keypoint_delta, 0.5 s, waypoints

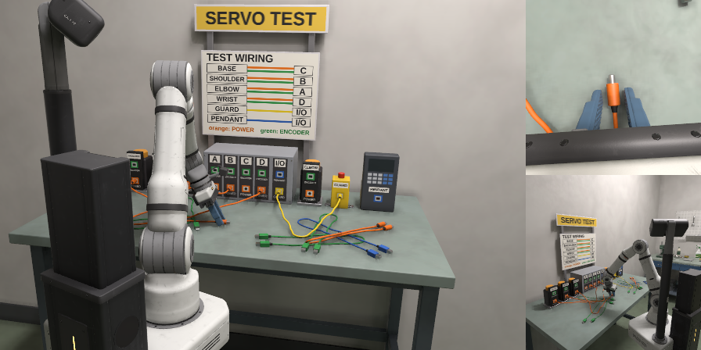R -129 541 1369, 44 90 -2, -4 0 -100, 28. Base. Camera 557, 1 27 96, 100 -2 0

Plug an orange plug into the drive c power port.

R500500501499500470501500526
